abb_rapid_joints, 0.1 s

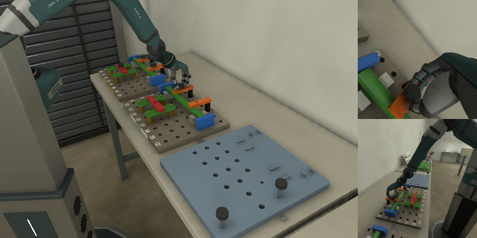R joints 53 56 96 -10 -2, 440 -484 954, -1 -2 -100, 62 -79 1, 22, tips 10 28 124, 24 66 125, 7 65 124. Torso joints 814. Base. Camera -733 -509 1529, 84 3 -54, 0 -100 -6
MoveAbsJ [53.2,55.8,96.4,-9.6,-1.7], vmax, fine, tool0;
g_MoveTo 22.2;
Set_thumb [9.7,28.4,123.8];
Set_index [24.0,65.7,125.1];
Set_middle [6.5,65.4,124.5];
Set_torso [813.6];
Set_base [0.0,0.0,0.0];

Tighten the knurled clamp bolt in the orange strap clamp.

MoveAbsJ [53.8,55.9,96.7,-10.3,7.5], vmax, fine, tool0;
g_MoveTo 7.0;
Set_thumb [22.4,65.3,106.9];
Set_index [21.2,48.7,119.4];
Set_middle [5.4,49.0,117.5];
